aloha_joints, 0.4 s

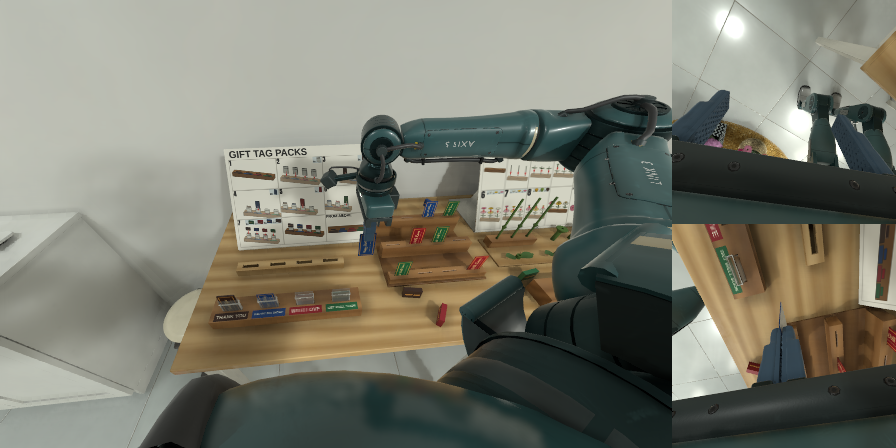R joints 109 65 -108 122 -84 86 -12, 378 -266 188, 0 -1 -100, 92 -39 0, 0. L joints 80 84 -70 120 94 -99 36, 352 378 214, 0 0 -100, 0 -100 0, 110. Torso joints 379. Base. Head -28 42. Camera 103 -39 534, 65 -35 -67, -47 -88 0
[1.391, 1.471, -1.216, 2.095, 1.644, -1.728, 0.626, 1.00, 1.903, 1.133, -1.880, 2.132, -1.461, 1.496, -0.201, 0.00, 0.379, 0.000, 0.000, 0.000, -0.490, 0.734]

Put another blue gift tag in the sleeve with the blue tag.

[1.388, 1.473, -1.219, 2.095, 1.642, -1.723, 0.625, 1.00, 1.833, 0.816, -1.822, 2.079, -1.455, 1.433, 0.060, 0.00, 0.380, 0.000, 0.000, 0.000, -0.490, 0.734]
